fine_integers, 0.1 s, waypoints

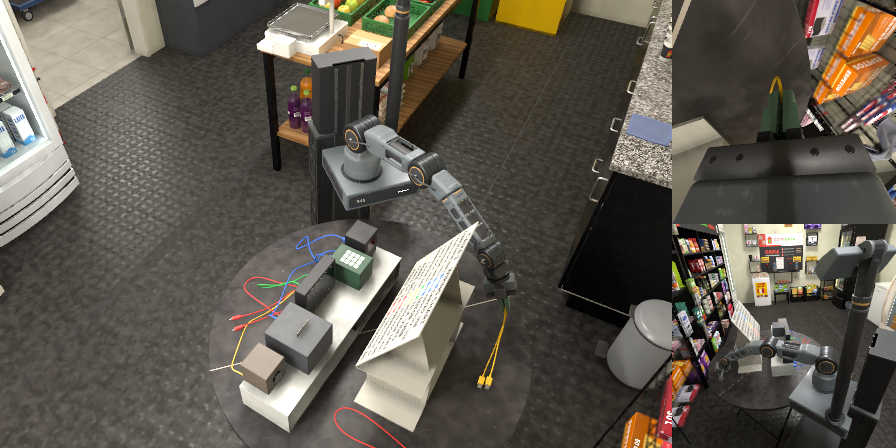R 738 237 86, 47 18 -86, 46 78 42, 3. Base. Camera 1545 -642 1535, -66 24 -72, 33 94 1
73789,23730,8632,7941,25688,4524,316,0,0,0

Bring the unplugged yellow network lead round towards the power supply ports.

73883,23431,11757,7955,25693,4525,0,0,0,5
